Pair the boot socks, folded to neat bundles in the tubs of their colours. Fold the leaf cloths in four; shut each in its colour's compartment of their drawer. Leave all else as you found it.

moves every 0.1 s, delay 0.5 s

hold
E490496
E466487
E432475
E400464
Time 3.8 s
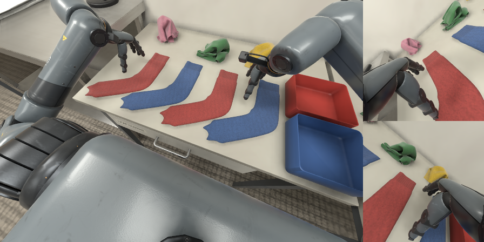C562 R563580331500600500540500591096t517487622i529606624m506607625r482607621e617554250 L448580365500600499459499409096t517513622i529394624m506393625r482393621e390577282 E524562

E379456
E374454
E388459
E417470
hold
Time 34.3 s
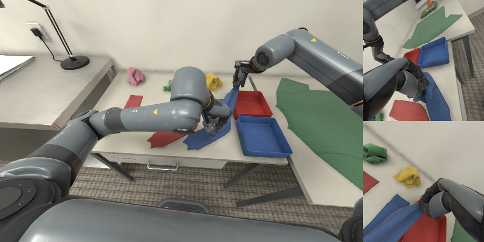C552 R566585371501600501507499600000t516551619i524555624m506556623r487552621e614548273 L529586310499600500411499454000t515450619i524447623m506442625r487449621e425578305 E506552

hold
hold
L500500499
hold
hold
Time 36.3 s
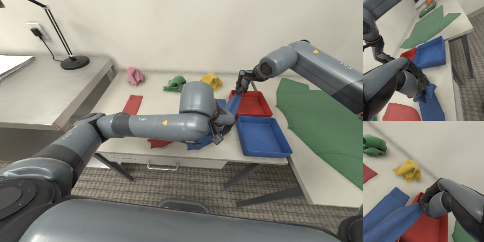C552 R571593368501600500507500600000t516551619i524555624m506556623r487552621e617549269 L533593308499600500411499454000t515450619i524447623m506442625r487449621e428580305 E506552

R489512506 L490513506
R489512506 L489512506
R489513507 L489511507
R489512507 L489512507
R490513506 L490513506
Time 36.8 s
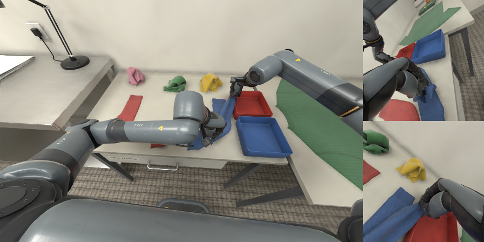C552 R566601371501600500507500600000t516551619i524555624m506556623r487552621e615553272 L528601311499600500411499454000t515450619i524447623m506442625r487449621e422583301 E506552

R490513505 L491514506
R492512505 L492512505
R493511504e494509504 L492511504
R494509503 L494509503
R496506502 L496506502
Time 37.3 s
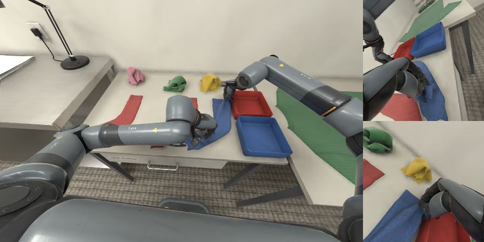C552 R560608375500600500507500600000t516551619i524555624m506556623r487552621e611556277 L522608314499600500411499454000t515450619i524447623m506442625r487449621e415585296 E506552

L498503501
R500501500
R500500500
hold
hold
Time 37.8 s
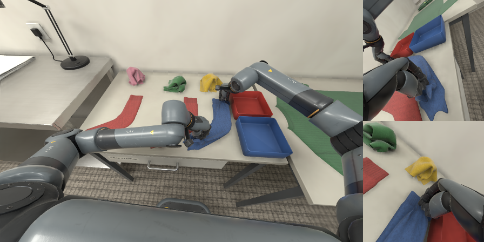C552 R556614377501600500507500600000t516551619i524555624m506556623r487552621e607561280 L519614317499600500411499455000t515450619i524447623m506442625r487449621e410586293 E506552

hold
R498503502 L498503499
R497505504 L495506498
R496507505 L494508498
R496507505 L495507498
R496507504 L495507499
R497506504 L495507499
L496505499
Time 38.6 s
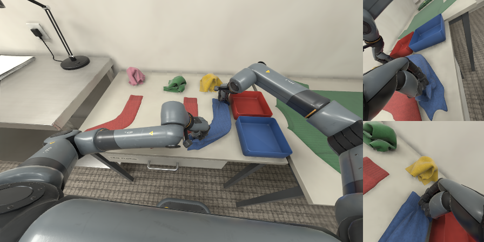C552 R556616378501600500507500600000t516551619i524555624m506556623r487552621e606561281 L518616317499600500411499454000t515450619i524447623m506442625r487449621e409586292 E506552

hold
Li499517492
hold
hold
R500500501t505520489m500491496 Lt506479488i499516493
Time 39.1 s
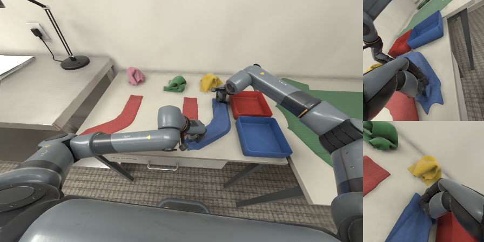C552 R554619380501600500507500600000t516551619i524555624m506556623r487552621e604563283 L515619316499600500411499454000t515450619i524447623m506442625r487449621e406587289 E506552

R500501501t504510496i499490496m500495498r500503500 L499500500t505489495i499510496m500509496r500498500
R500501501t502491502i500501499m500502500r499508500 Lt503507502i500498500m500500498r499492500
R501500501t501484504i500504501m500503501 L499500500t502514504i500495501m500499499
R501500501t502477504i501509501m500510501r499509500 L499500500t502520504i501490501m500490501r499492500
R501500501t501488503i500504501m500504501r500503500 Lt501511503i500496501m500496501r500497500
R500501501t500490501i501507500m500507500r499507500 L499500499t500509501i501493501m500494501r499493500
R500501502t500497500i500503500m500502500r500503500 Lt500502500i500497500m500499500r500497500
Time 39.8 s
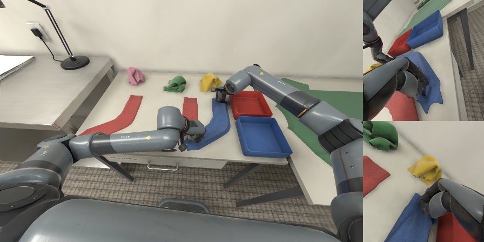C552 R554619381501600501507499600000t515551619i524555624m506556624r487552621e603563283 L515619316499600500411499454000t515451619i524447623m506443625r487449621e405587289 E506552

Rt500491500i501508500m500508500r499508500 L499500500t500507500i501492500m500493500r499492500
R500500501t500495500i500502500m500502500r500502500 L498499500t500501500i500499500m500499500r500499500
R500500501t500490500i501506500m500507500r499507500 Lt500506500i501495500m500494500r499494500
R501500501t500488500i501508500m500508500r499508500 Lt500510500i501491500m500491500r499491500
Rt500488500 Lm500491500
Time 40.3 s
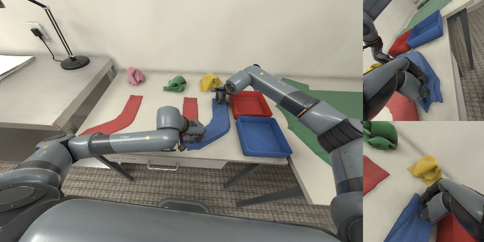C552 R554619381500600501507499600015t517531623i525562625m506563624r486563621e603563283 L514619316499600500411499454014t517468624i525439625m506438625r486439621e405587288 E506552

Rt500491500 Lm500494500
hold
Rt500499500
Rt499501500
R500499500t499502500 L500499500
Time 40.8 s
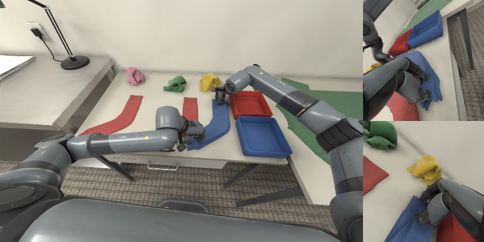C552 R554620382501600500507500600036t517519623i526572625m506572624r485572621e603563284 L514619316499600500411499454030t517476624i526431625m506430625r485430621e404587288 E506552

R499494500t500503500 L500495499
R499489500t500504500 L499490499
R500487499t500504500 L499488499
R500486499 L499488499
R500486500 L499488499
R500488500 L500489500
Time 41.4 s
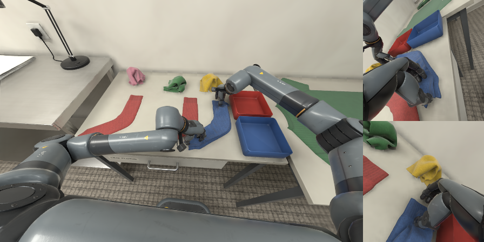C552 R555619382501600500507500600047t516512623i526576625m506576624r485576621e603563284 L514619316499600500411499454041t517482624i526425625m506424625r485424621e404587288 E506552

R500493500 L500493500
hold
L500500500
hold
Rr500499500
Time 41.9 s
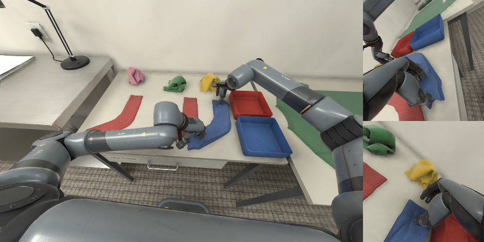C552 R554613382501600501507499600043t516517623i526576625m506576624r485576621e604560284 L513613315499600500411499454042t517482624i526425625m506424625r485424621e404584290 E506552

R501501497t501506500i500497500m500499500
R503503493t500502500i500498500m500498500r500497500
R505506491t501506500i500497500
R506507490t501515497i499491498m500495499r500497500
R504509492t500499500i500500501m500500501
R503510495t500506499i500496500m500497500r500498500
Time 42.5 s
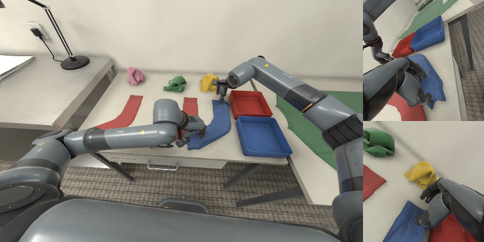C552 R554611382501600501507499600042t516517623i526576625m506576624r485576621e604560284 L513612315499600500411499454042t517482624i526425625m506424625r485424621e404584290 E506552

R501510497t499494502i500502501
R501510498t500501500i500498499m500499499
R500508499t500496501i500501500m500499500
R500506499
hold
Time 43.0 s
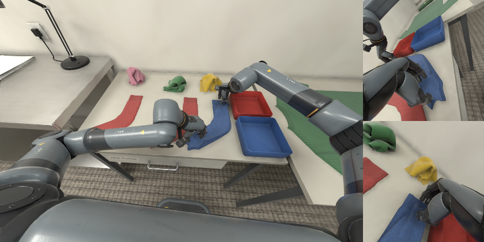C552 R557615378501600501507499600029t517526622i526570625m506573624r485572621e607560281 L513612315499600500411499454042t517482624i526425625m506424625r485424621e404584290 E506552

hold
hold
R500500500t500502500i500498500m500498500r500498500
Rt500505499m500499500r501494500
Rt501518496i499491498m500496499
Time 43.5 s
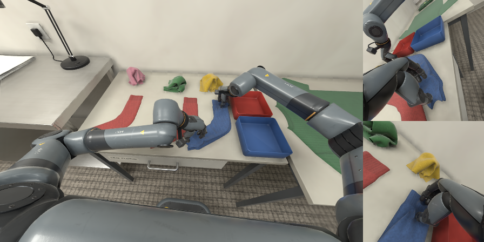C552 R557619377501600500507499600030t517524623i526570624m506571624r485571621e607562280 L513612315499600500411499454042t517482624i526425625m506424625r485424621e404584290 E506552

Rt503528491i499485496m500492498r500495500
Rt503528489i499484495m500491497r500497500
Rt502520491i499487496m500491498r500496500
Rt502515493i499488496r500496500
Rt503517492i499486495m500494499r500496500
Rt503518491i499484494m500494498r500496500
Rt503518491i499483494m500493498r500496500
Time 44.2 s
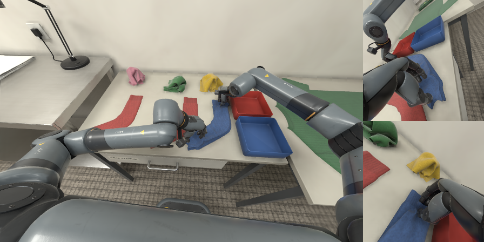C552 R557619377501600501507499600007t518540620i525561623m506566623r486565621e607562280 L513612315499600500411499454042t517482624i526425625m506424625r485424621e404584290 E506552

Rt503519490i499482493m500493498
Rt503520490i498482493m500493498r500497500
Ri498481492m500493497
Rt503521489m500492497r500498500
Ri498480492
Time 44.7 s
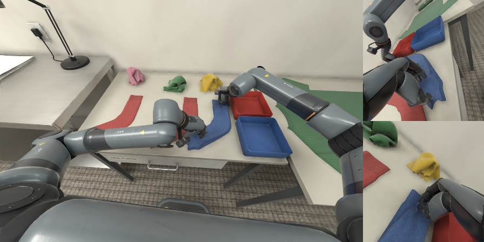C552 R557619377501600501507499600000t518547618i525560623m506559622r486560621e607562280 L513612315499600500411499454042t517482624i526425625m506424625r485424621e404584290 E506552

Rr500499500
Rt503522488m500491496r500499500
Ri498479491r500499500
Rr500499500
Rr500499500
R499497500t504523487m500491496
R499493500
R499489499
R498487499
R497486499
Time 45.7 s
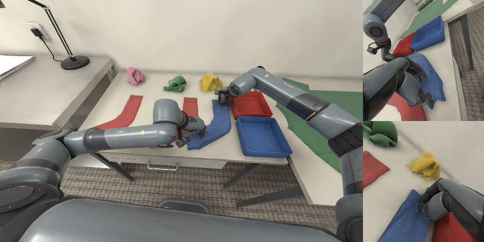C552 R557619377501600500507499600000t518547619i525559624m506557623r487554621e607562280 L513612315499600500411499454042t517482624i526425625m506424625r485424621e404584290 E506552

R497487499
R496487499
R495487498
R494488498
R494490498
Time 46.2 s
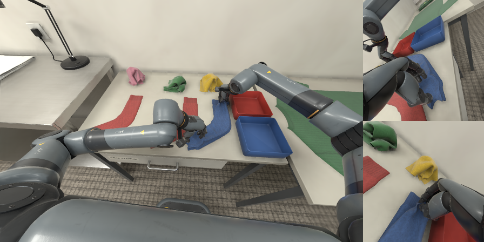C552 R556614376500600501507499600000t518547619i525559624m506557624r487553621e607560280 L513612315499600500411499454042t517482624i526425625m506424625r485424621e404584290 E506552

R495492499
R496494499
hold
hold
hold
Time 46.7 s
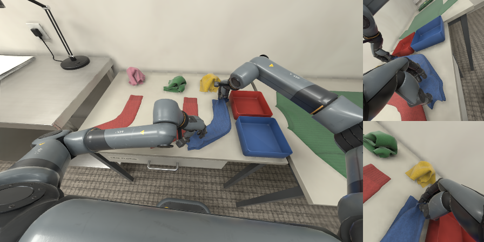C552 R554608376501600501507499600000t518547619i525559624m506557624r487553621e607558281 L513612315499600500411499454042t517482624i526425625m506424625r485424621e404584290 E506552

hold
R499501503
R499503506
R498503508
R499503507
R499502504
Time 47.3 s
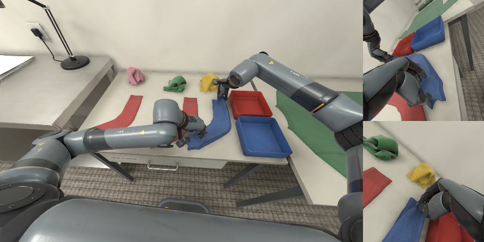C552 R552606375501600501507499600000t518547619i525559624m506557624r487553621e607557281 L513612315499600500411499454042t517482624i526425625m506424625r485424621e404584290 E506552

hold
hold
hold
Rt504523488
Rt502517492i499483493m500493497r500501500
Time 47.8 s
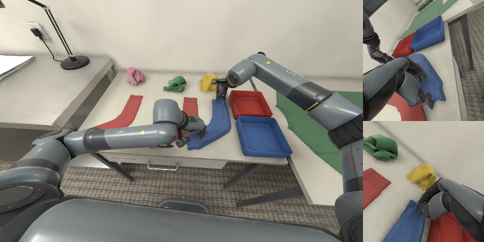C552 R552607378501600500507500600000t518547619i525559624m506557624r487553621e605558283 L513612315499600500411499454042t517482624i526425625m506424625r485424621e404584290 E506552

Rt500501500i499493498m500499500r500504500
Rt499483504i500505500m500507501r499511500
R500500501t499480504i501507500m500509501r499511500
Rt499480503i501508500m500508500
Rt500492501i500504500m500503500
Rt500499500
Rt501500500i500501500m500502500r500502500
Rt500495500i501506500m500507500r499507500
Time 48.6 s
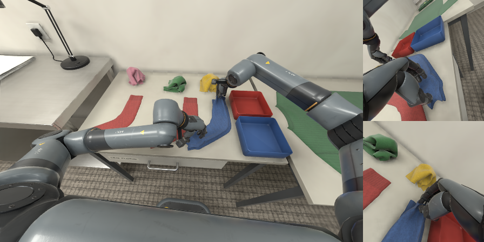C552 R552607379501600501507499600005t517539622i525560624m506561624r486560621e605558283 L513612315499600500411499454042t517482624i526425625m506424625r485424621e404584290 E506552

R500499500m500506500
hold
hold
hold
Rt500498500i500501500m500501500r500501500
Rt500493500i501507500m500507500r499507500
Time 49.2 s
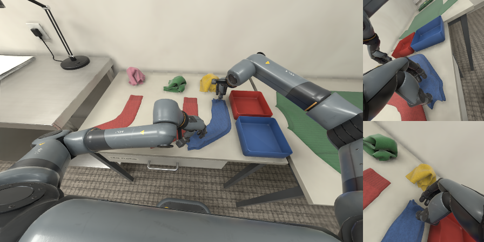C552 R552607379501600501507499600026t517526624i525568624m506568624r486568621e605558283 L513612315499600500411499454042t517482624i526425625m506424625r485424621e404584290 E506552

hold
hold
hold
hold
Rt500498500i500501500m500501500r500501500
R500497500t500496500i500503500m500503500r500503500
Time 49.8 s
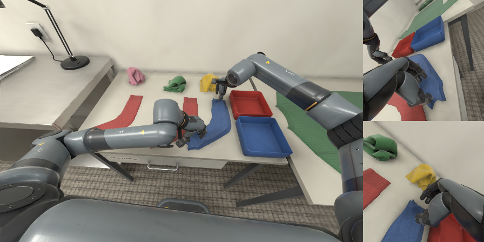C552 R552607379501600501507499600042t517518624i526576624m506576625r485576621e605558283 L513612315499600500411499454042t517482624i526425625m506424625r485424621e404584290 E506552

R500495500t500499500i500501500m500501500r500501500
R499491500t500497500i500503500m500503500r500503500
R499488500i500502500e500500500
R500487500t500497500i500502500m500503500r500503500
R501491500
R500494500
R500498500
